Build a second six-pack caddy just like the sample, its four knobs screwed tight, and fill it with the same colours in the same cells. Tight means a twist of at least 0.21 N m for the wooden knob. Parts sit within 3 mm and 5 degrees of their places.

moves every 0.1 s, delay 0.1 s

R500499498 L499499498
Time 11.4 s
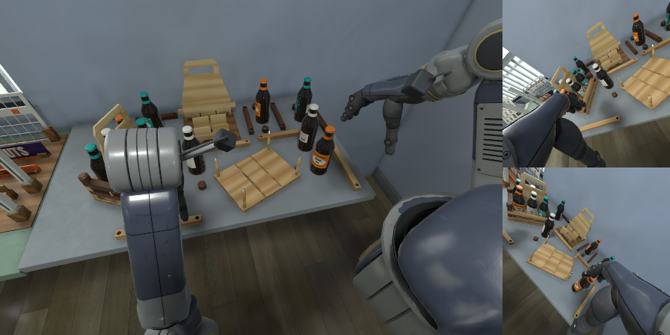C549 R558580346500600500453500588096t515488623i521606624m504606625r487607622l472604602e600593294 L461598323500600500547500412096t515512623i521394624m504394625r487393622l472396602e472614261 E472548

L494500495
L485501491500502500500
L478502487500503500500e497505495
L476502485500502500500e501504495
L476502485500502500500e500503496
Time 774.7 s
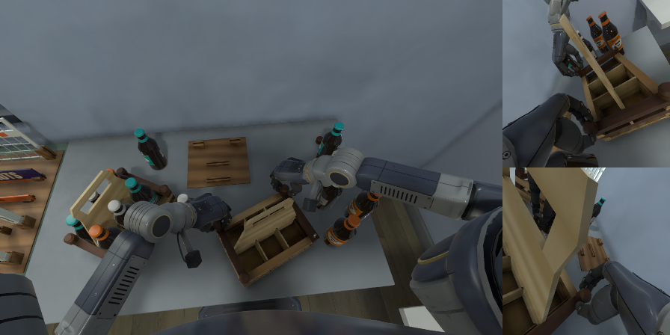C560 R524665327500600499416501554023t516526624i524563626m506566625r490542556l478541551e611589279 L476665301500600500420500439019t515471625i525437625m506438625r490457556l478458551e420623218 E494560

Rt500496500i500513499r500499506l501498505 Lt502485496i497513496
Ri499509499r500499506l500499504 Lt502489497i497511497m500504498
Ri499502500m500501500r500499503
Ri500498500r500500502l500500502
R499500498500491500500r500500502
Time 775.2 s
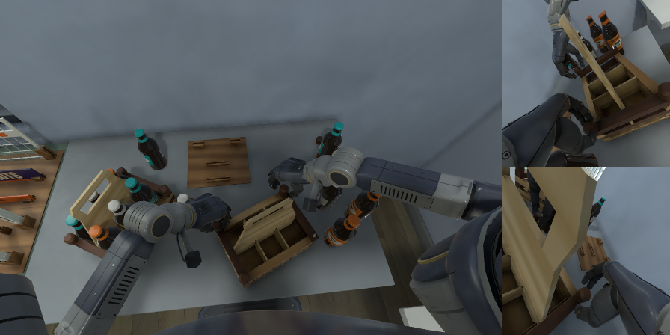C560 R524665327500600499416501554039t515521624i523575625m506573625r490540562l478540555e611589279 L476665301500600500420500439020t515472625i524437626m506438625r490457556l478458551e420622218 E494560

R499500498500479500500r500501503e499473528
R500499500501473500500r500500502l500500502e495478526
R500499501501470500500r500500502e493494516
R500499500500467500500l500500502e489514506
R499499498499463500500e485519508
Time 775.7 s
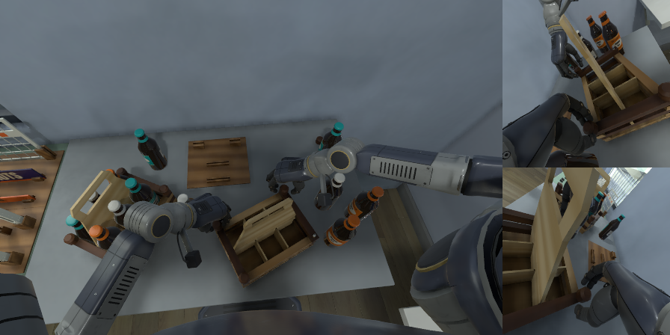C560 R524666327501600500402501519038t516521624i524573625m506573625r490541565l478540558e609581289 L476665301500600500420500439020t515472625i524438626m506438625r490457556l478458551e420623218 E494560

R499499498500459501500e480511520
R498499499500456501500e475503530
R499499499500454500500e470498534
R499499499500454500500e466495534
R500499498500454500500e464493532
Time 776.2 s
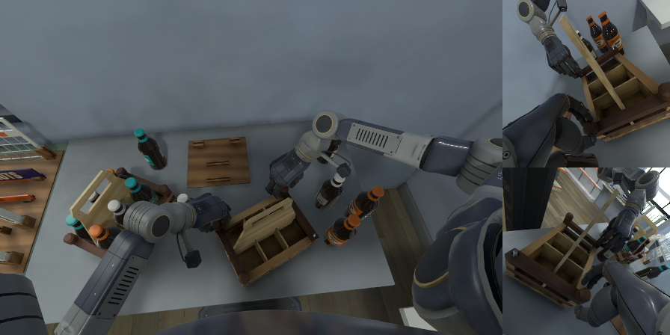C560 R524665327501600500422500437038t516521624i524573625m506573625r490541566l478540559e594585303 L476665301500600500420500439020t515472625i524438626m506438625r490457556l478458551e420622218 E494560

R500500498501457500500e466492528
R500500498501474500500
R500499498500491499500
hold
hold
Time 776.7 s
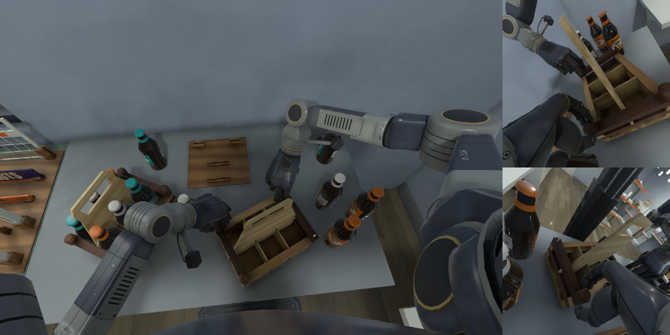C560 R524665327500600500462500408038t516521624i524573625m506573625r490541566l478540559e585583311 L476665300500600500420500439020t515472625i524438626m506438625r490457556l478458551e421622218 E494560

hold
hold
Rt499504500i500496500m500495500
hold
Rt500504500i500496500m500495500
Rt500503500i500496500m500495500
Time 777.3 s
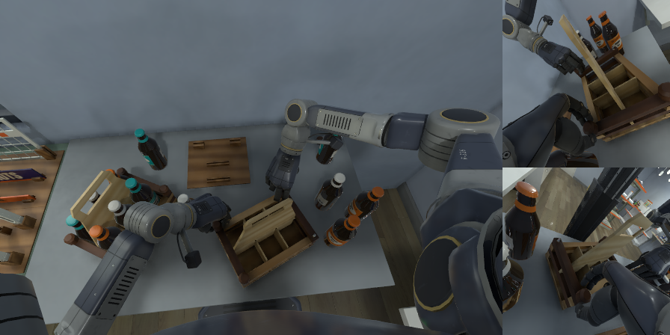C560 R524665327501600500462500408032t515523624i524570625m506570625r490541566l478540559e585583311 L476665301500600500420500439020t515472625i524438626m506438625r490457556l478458551e420622218 E494560

Rt500503500i500496500m500495500
Rt500503500i500496500m500495500
Rt500499500i500496500m500494500
Ri500496500m500499499 Lt501488497i498509497m500503499
R500500499500503500500i500496500m500500499
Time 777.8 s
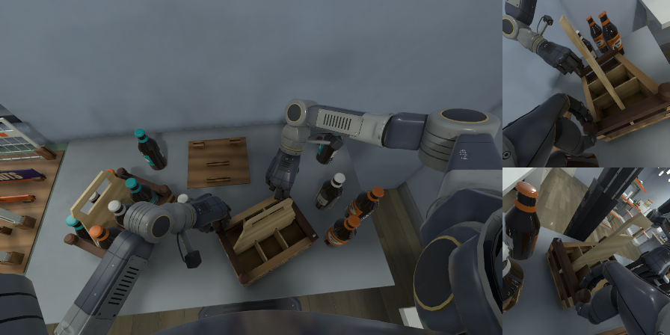C560 R524665327501600500462500408023t515525624i524564625m506563626r490541566l478540559e585583311 L476665301500600500420500439020t515472625i524438626m506438625r490457556l478458551e420622218 E494560

R501500500500510500500i500496500
R501499500500514500500i500498500
R500499499500515500500t500507499i499498499m500496499l501500500
R500500499501515500500t501513497i499495498m500493498r500500497l501500498
R500499500501515500500t501517496i498493498m499491497e512501491
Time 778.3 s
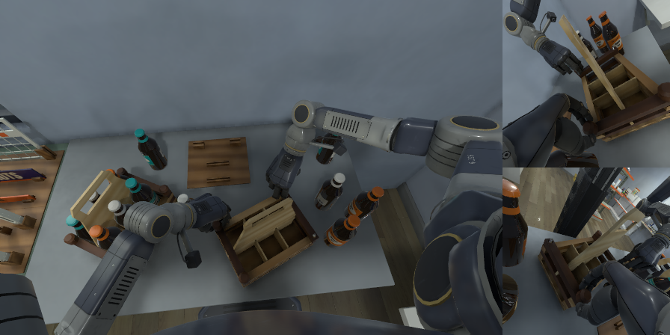C560 R524665327501600500443500418021t515527624i524561625m506564625r490541566l479540559e590585307 L476665301500600500420500439020t515472625i524438626m506437625r490457556l478458551e420622218 E494560

R500499500500516500500t501513497i499494498m499492497r500500497l501500497e512500491
R500499499500516500500t501513497i499493498m499491497r500500497e512501490
R500500498500515500500l500500498e511502489
R501500499500515500500r500500497l500500498e511502489
R501499499500515500500t502514496m500491496r500500497l500500498e511502489
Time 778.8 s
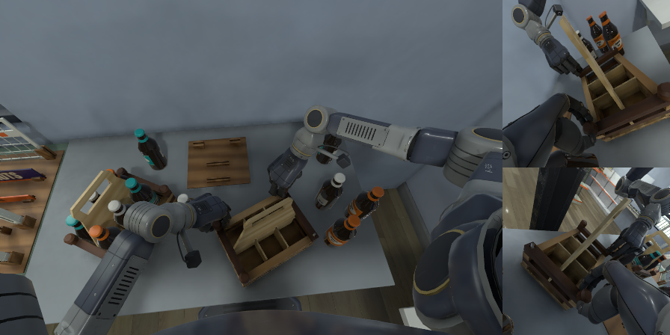C560 R524666327501600500422500438018t514528624i524559625m506563626r490541561l479540555e597586301 L476665301500600500420500439020t515472625i524438626m506437625r490457556l478458551e420623218 E494560

R501499499501515500500t502515496m500490496l500501498e511502488
R501500499501515500500r500501497l500501498e510502488
R501500499500515500500l500501498e509501489 Lt502488497i499510497
R500500499500515500500e509501490 Lt502487496i499511496m500505498
R500500499500515500500r499501499l500501499e509500490 Lt502486496i498511496
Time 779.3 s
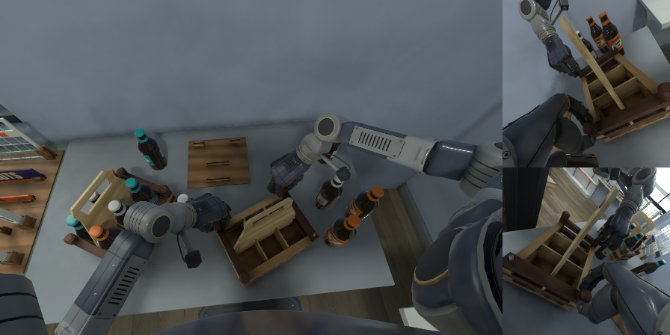C560 R524665327501600499407500463018t515528624i524560625m506564625r491541557l479541552e602587295 L476665301500600500420500439020t515472625i524437626m506437625r490457556l478458551e420623218 E494560

R501499499500515500500 Lt502485496m499506498
R501499499500515500500 Lt501489497i498510497m499504498
R500500499501516500500 Lt501487497i498511497
R500500499501516500500 Lt502486496i498512496m500505498
R501499499500515500500 Lt502484496i497513496m500506498
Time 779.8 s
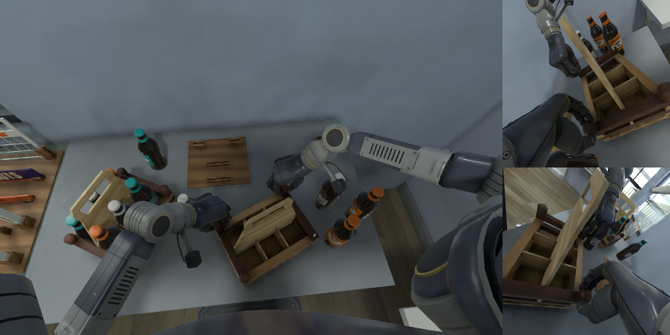C560 R524665327500600500401500488018t515528624i524560625m506563625r490542556l478542551e606586290 L476665301500600500420500439020t515472624i525437626m505437625r490457556l478458551e420622218 E494560

R501499499500515499500e505494496 Lt502486496i498512496m500505498
R501500500500515499500e505492498 Lt502488497i498511496m500504498
R501501500500515500500e505494498 Lt502486496i498512496m500505498
R501500499500515500500e505495497 Lt502484496i497513496m500506498
R501500499500515499500e504496496
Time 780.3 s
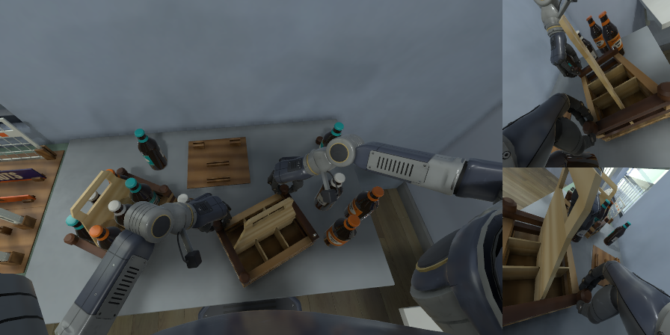C560 R524665327500600499401500517018t515529624i524560625m506563625r490542556l478542551e609584287 L476665301501600500420500439019t515471624i525437626m505437625r490457556l478458551e420623218 E494560

R501500499500515499500e503499495
R501500499500515499500
R501500499500515499500
R500500499501516500500
R501500499501512500500
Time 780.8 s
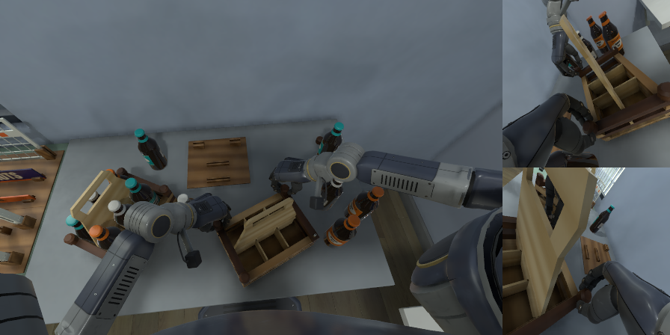C560 R524665327500600499410501544018t515529624i524560625m506563625r490542556l478542551e611586283 L476665301501600500420500439019t515471625i524437626m505437625r490457556l478458551e420622218 E494560

R501499499500506499500
hold
hold
Rt501511497i499495498m500492497r500501499
Rt500504499i499498499m500497499r500501500
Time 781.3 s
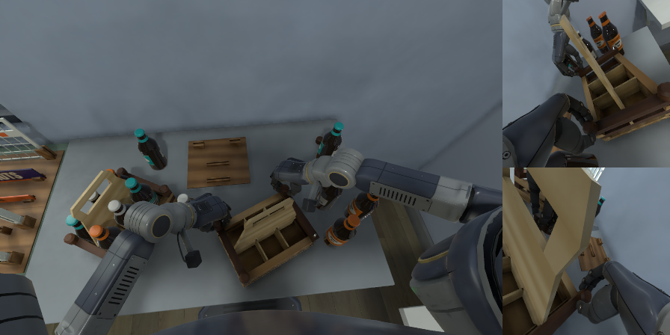C560 R524665327500600499416501554018t515528624i524560625m506563625r490542556l478542551e610591277 L476665301501600500420500439019t515471625i524437626m505437625r490457556l478458551e420623218 E494560

Rt500499500i500501500m500501500r500499500
Rt500498500i500502500m500502500r500499500
R500500499t500497500i500503500m500503500
R500500499t500496500i500504500m500504500
Rt500493500i500512500m500508500r500499502l501498502
Rt500495500i499511500r500499506l501497503 Lt501490497i498511496m501504498
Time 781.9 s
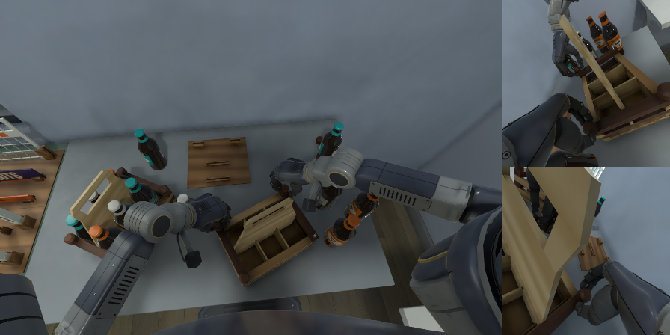C560 R524666327501600499416501554030t515523624i524567625m506570626r490541557l479541552e610591277 L476665301500600500420500439019t515471625i524437626m505437625r490457556l478458551e420622218 E494560

Ri499507500m500504499r500499505l500498506
Ri500501500
R499499498500497500500i500499500r500500502l500500503 Lt501488497m500503499
R500500498500487500500r500500502l500500502e501481520
R500500499500476500500r500500502e499476527
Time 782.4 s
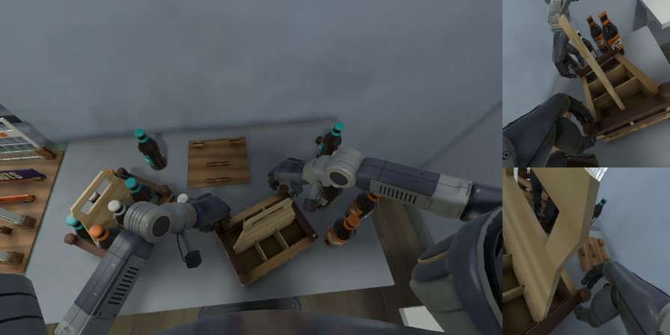C560 R524666327501600499412501547039t515520624i524573625m506574625r490540563l478539558e611587281 L476665301500600500420500439020t514473625i524438626m506438625r490457556l478458551e420622218 E494560

R500499500500470500500r500500502l500500502e495484523
R499499500500466500500r500500502
R499499499500463501500r500500502
R498498498500460501500
R499498498500456501500e477503527
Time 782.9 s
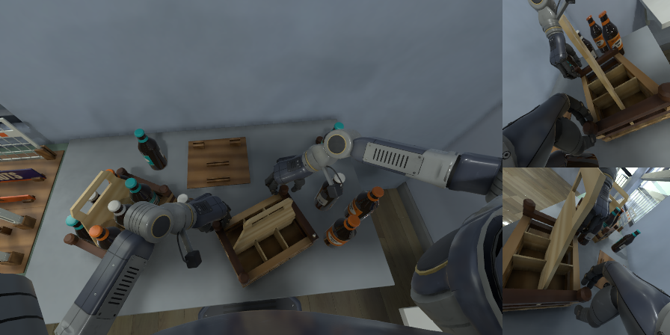C560 R524665327501600500401501483039t515520624i524573625m506574625r490540566l478539560e605586292 L476665301500600500420500439020t514473625i524438626m506438625r490457556l478458551e420622218 E494560

R499499499500454500500e472499533
R499499500500454500500e468496534
R499500499500454500500e465494533
R500500499500454500500e463493531
R500499498500467500500e472495521
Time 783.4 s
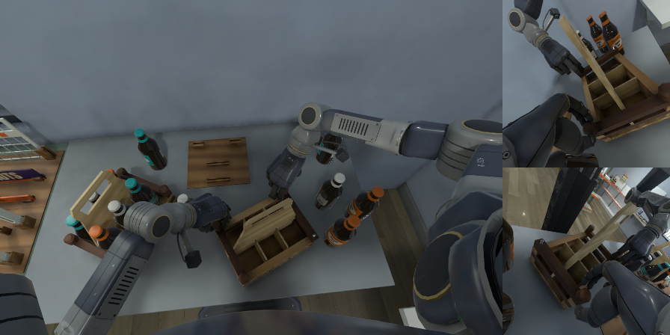C560 R524665327500600500450500413039t515520624i524573625m506574625r490540566l478539560e588583309 L476665301500600500420500439020t514473625i524438626m506438625r490457556l478458551e420622218 E494560

R500499498500485500500
hold
hold
hold
hold
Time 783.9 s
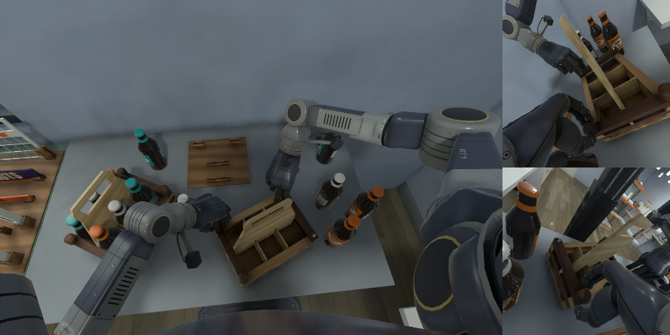C560 R524665327500600500462500408039t515520624i524573625m506574625r490540566l478539560e585583311 L476665301500600500420500439020t514473625i524438625m506438625r490457556l478458551e420622218 E494560

R500499500t500504500i500496500m500496500
R500499500
Rt500504500i500496500m500496500 Lt503488497i498509497m500503498
R500500499t500503500i500496500m500496500
Rt500503500i500496500m500496500
Rt500503500i500496500m500496500
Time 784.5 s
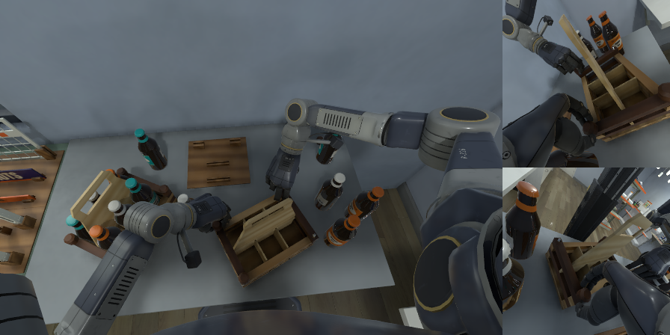C560 R524665327500600500462500408028t515525624i524568625m506568625r490540566l478539560e585583311 L476665301500600500420500439020t515473625i524438625m506438625r490457556l478458551e420622218 E494560

Rt499503500i500496500m500496500
R500499499t499503500i500496500m500496500
Rt500499500i500496500m500501500
R500499499501501500500t499500500i500499500m499500500
R500499499501507500500t500507499i499498499m500497499r500500499l501500499
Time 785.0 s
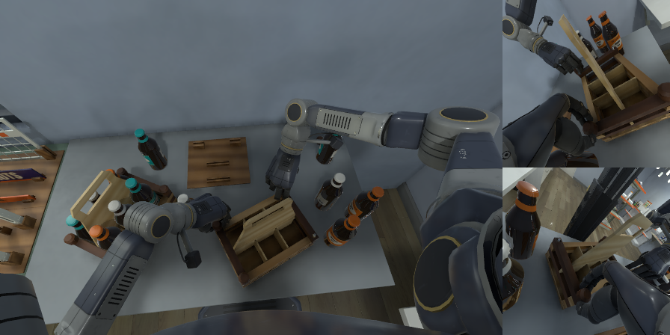C560 R524665327500600500462500408023t515526624i524563626m506565625r490540566l478539560e585583311 L476665301500600500420500439020t515473625i524438625m506438625r490457556l478458551e420622218 E494560

R500500500500512500500t501513497i499495498m500493498r500500497l501500497
R500500499500515500500t501509498i499495499m500495499
R499500499500516500500t501509498i499495499m500494498r500500497l501500497
R499499499500515500500t501510497i499494498r500500497l501500497e511501493
R500499499500515500500i499495498e511499493
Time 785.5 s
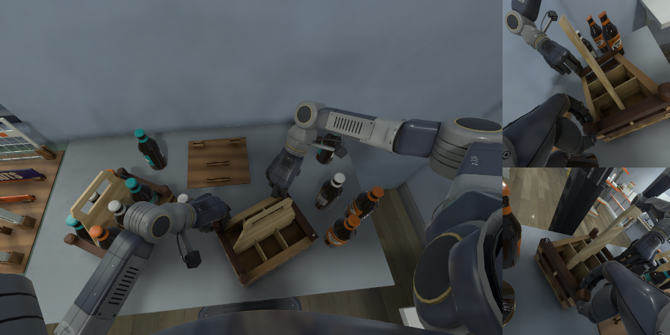C560 R524665327501600500440500420020t515528624i524562625m506564625r490540562l479539556e590585307 L476665301500600500420500439020t515473625i524438625m506438625r490457556l478458551e420622218 E494560

R500499499500515500500r500500497l500500498
R500500499500515500500r500501497l500500498
R500500498500515500500
R500499498500515500500
R500499499500515500500t503511498r500501498l500501499
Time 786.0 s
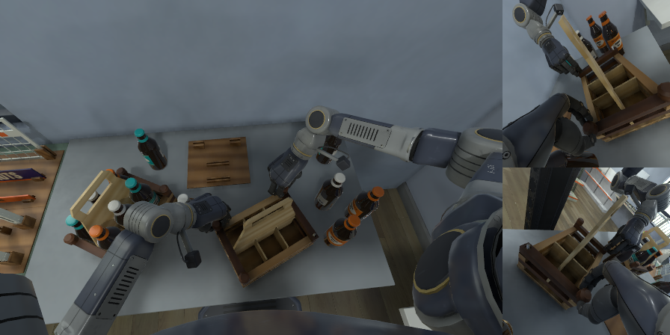C560 R524665327501600500418500442020t514528624i523562625m507564625r490541558l479539553e597585301 L476665301500600500420500439020t515473625i524438625m506438625r490457556l478458551e420622218 E494560

R500500499500515500500e510500490
R500500499501516500500e510498490
R500499499501515500500t502511497m499494498r499501499l500501499
R500499499500515500500t502512497
R500499499500515500500l500501499
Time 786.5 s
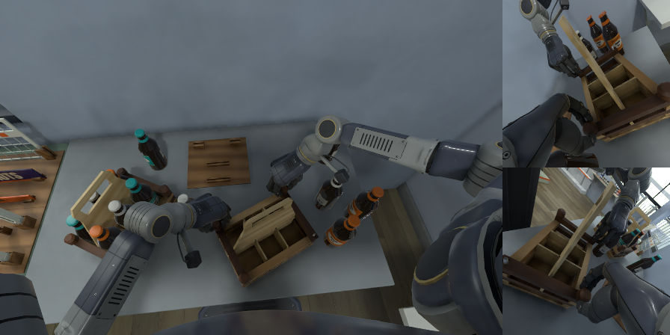C560 R523666327501600500405501468020t515529624i524562625m506564625r490542557l479541551e602586295 L476665301500600500420500439020t515473625i524438625m506438625r490457556l478458551e420622218 E494560

R501499499500515500500r500501499l500501499
R501499499500515500500t501511497e509498491
R500499499500515500500e508496493
R500499499500515500500e507496493
R500499499500515500500e506496493
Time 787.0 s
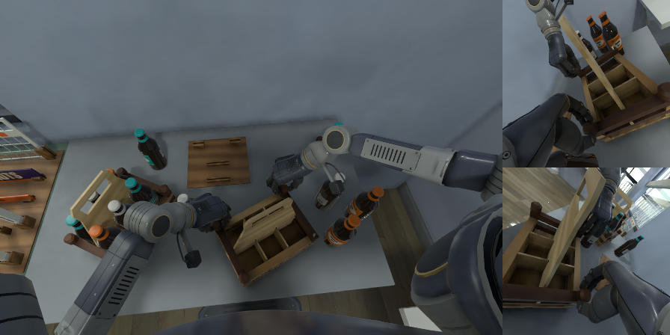C560 R524665327501600499400501494020t515529624i524563625m506564625r490543556l478542551e606585291 L476665301500600500420500439020t515473625i524438626m506438625r490457556l478458551e420623218 E494560

R500500499501515500500e506495495
R500500499501515500500t502512496i499494498m500493497
R501500499500516500500t502513496
R501499499500516500500m500492497
R501499499500515500500i499493498
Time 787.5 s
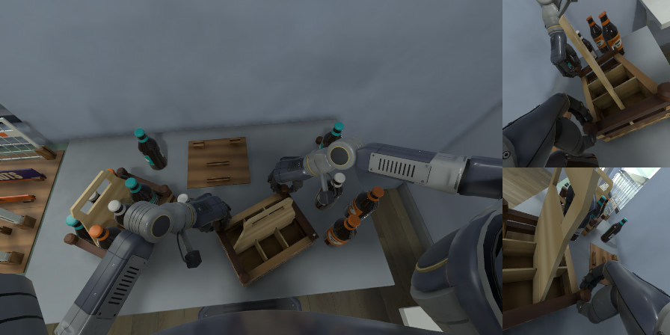C560 R524665327500600499403500526019t515529624i524563625m506564625r490543556l478542551e610582288 L476665301500600500420500439020t515472625i524438626m506437625r490457556l478458551e420623218 E494560

R501499499500515500500 Lt501488497m500503499
R500500499500515499500t501514496
R500500499500515499500m500491497 Lt501487497i498511497m500504499
R500499499500515500500 Lt502487497
R500499499500509500500e500513488
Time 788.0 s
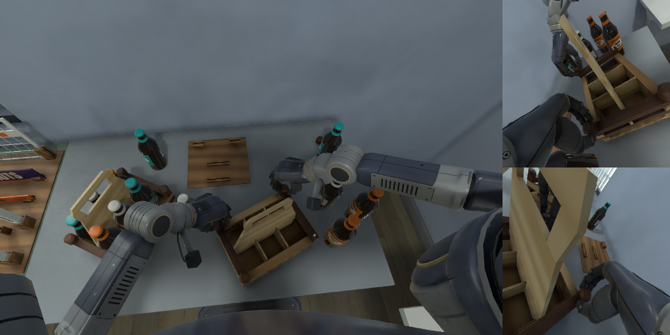C560 R524665327500600499413501549019t515529624i524563625m506564625r490543556l478542551e611585283 L476665301500600500420500439020t514472624i524437626m506437625r490457556l478458551e420623218 E494560

R500499499500503500500e499502498 Lm500505498
Re499499501 Lt502489497i499510496m500504498
hold
hold
Rt501511497i499495499m499493497 Li498510497m500503499
Rt500504499i500498499m500498499
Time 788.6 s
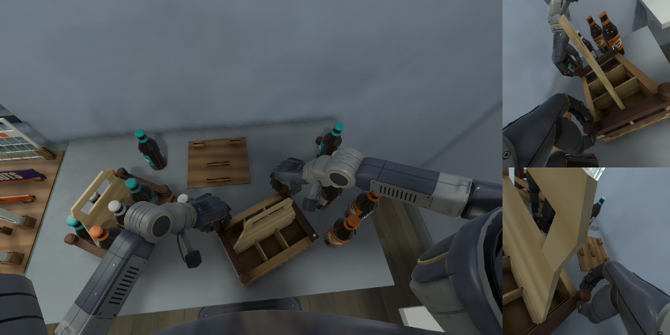C560 R524666327500600499416501554019t515529624i524562625m507564625r490543556l478542551e611589279 L476665301500600500420500439020t515472624i525437625m506437625r490457556l478458551e420623218 E494560

Rt500499500i500501500m500501500
Rt500498500i500502500m500502500
Rt500497500i500503500m500503500
Rt500496500i500504500m500504500
Rt500494500i500508500m500507500r500498504l500498504
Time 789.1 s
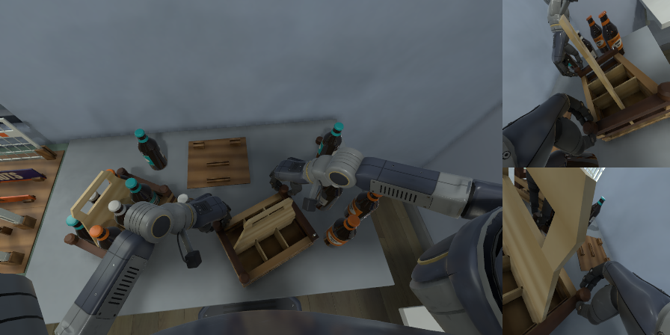C560 R524666328500600499416501554027t515525624i524566625m506568625r490543556l478542551e611589279 L476665301500600500420500439020t515472624i525437626m506437625r490457556l478458551e420622218 E494560

Rr500499504l500499503
Rr500498507l501498505
hold
R499500498500498500500r500500504l500500502
R499500498500488500500r500500502l500500502e500481519
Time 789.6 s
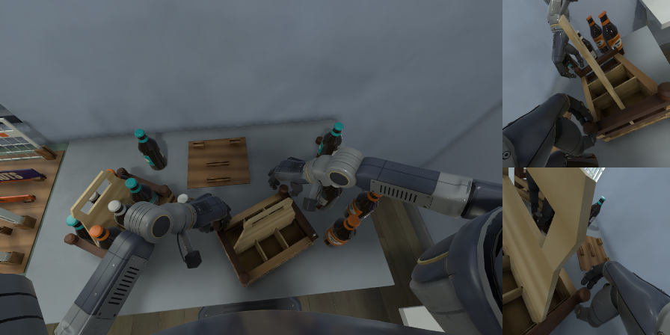C560 R524666327500600499416501554037t515521624i524573625m506573625r490540563l479539556e611589280 L476665301500600500420500439020t515472624i525438626m506437625r490457556l478458551e420622218 E494560

R500500499500477500500r500500502l500499502e498475527
R501499501501472500500r500500502l501499503e495482523
R500499501501469500500e492501512
R499498499500465500500r500500501e488517505
R498498497500462501500e484517511
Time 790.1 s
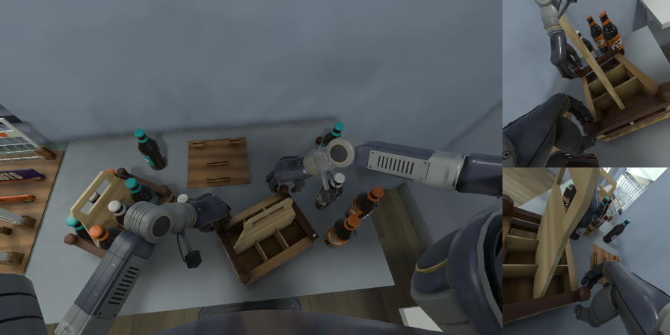C560 R524666328501600500400501509038t515521624i524573625m506573625r490541566l479539559e609582289 L476665301500600500420500439020t515472624i525438626m506437625r490457556l478458551e420623218 E494560

R499499498500458501500e479508523
R499500499500455500500e473502531
R499500499500454500500e468498534
R500500499500454500500e466494534
R500499499500454500500e464492532
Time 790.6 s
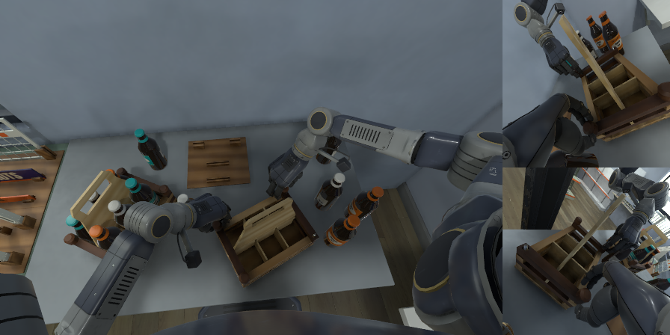C560 R524666327500600500431500427038t515521624i524573625m506573625r490540566l479539560e593585304 L476665301500600500420500439020t515472624i525438626m506437625r490457556l478458551e420622218 E494560

R500499499500461499500e468493525
R500499499500479499500e482496513
hold
hold
hold
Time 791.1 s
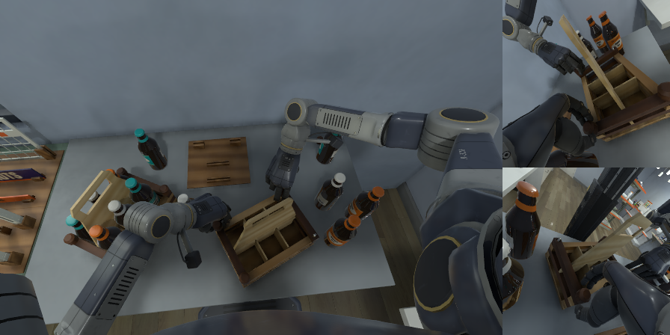C560 R524665327501600500462500408038t515521624i524573625m506573625r490540566l479539560e585583311 L476665301500600500420500439020t515472624i525438626m506437625r490457556l478458551e420622218 E494560

hold
Rt500504500i500496500m500495500
hold
Ri500496500m500495500
Rt499503500i500496500m500495500
Ri500496500m500495500
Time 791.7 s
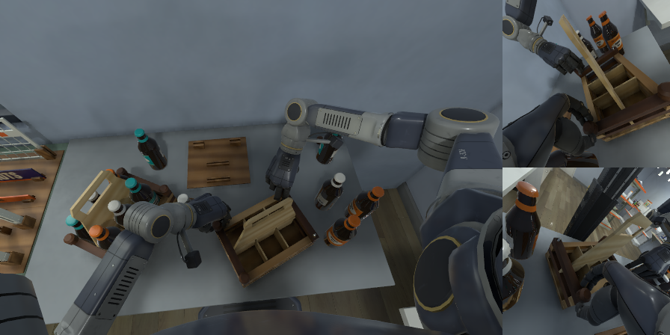C560 R524665327501600500461500408029t516524624i524569625m506568625r490540566l479539560e585583311 L476665301500600500420500439020t515472624i525438626m506437625r490457556l478458551e420622218 E494560

Rt500503500i500496500m500495500
Rt500503500i500496500m500495500
Rt500499500i500496500m500500499
R500499499500502500500i500496500m500501499
R500500499501508500500
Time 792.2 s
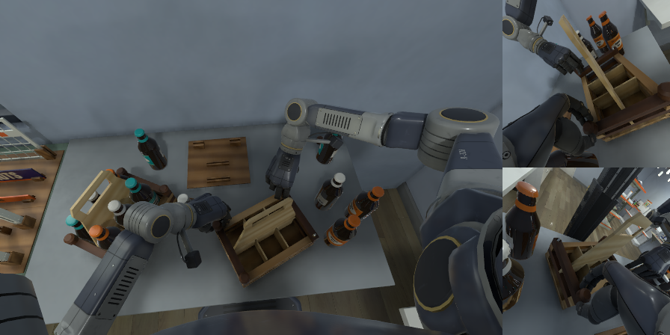C560 R524665327501600500461500408023t515526624i524563625m506564626r490540566l479539560e585583311 L476665301500600500420500439020t515472624i525438626m506437625r490457556l478458551e420622218 E494560

R500500499501514500500t501508499i499497499m500495499r500500499
R500499499500515500500t501515497i498495498m500491498r500500497l500500498
R499499499500515500500t501510498i499496499m500493499l501500497
R499499499500515501500t501510498i499496499m499493498r500500497e511501491
R499499499500516501500t501512497i499495498m499492497r500500497l501500497e512500491
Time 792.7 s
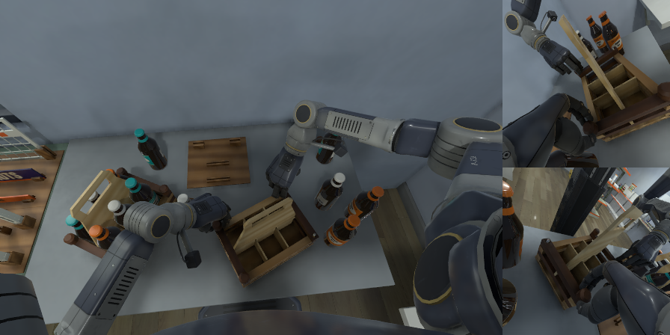C560 R524665327501600500439501420020t515528624i524562625m507564626r490540563l479539557e591585306 L476665301500600500420500439020t515473625i525438626m506437625r490457556l478458551e420622218 E494560

R500499499500516500500t501513497i499494498r500500497
R500499499500515500500t501513496r500500497l500500498
R500499499500515500500r500500497l500500498
R500499499500515500500l500500498
R500499499501515500500r500501497l500501498
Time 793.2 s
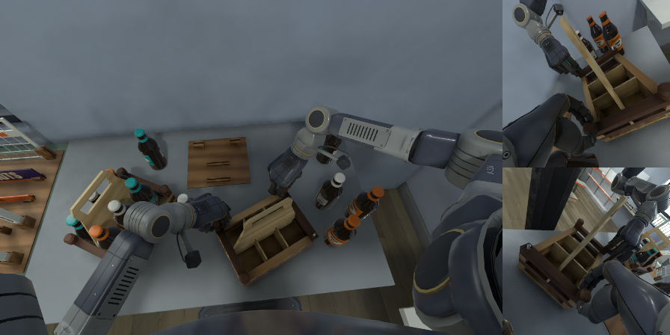C560 R524665327500600500421500439019t515528624i524561625m506563625r490540560l479539554e596586301 L476665301500600500420500439020t515473625i525438626m506438625r490457556l478458551e420622218 E494560

R500500499501515500500e510499490
R500500499500515500500
R501499499500515500500r500501499l500501499
R501499499500515500500
R501499499500515500500
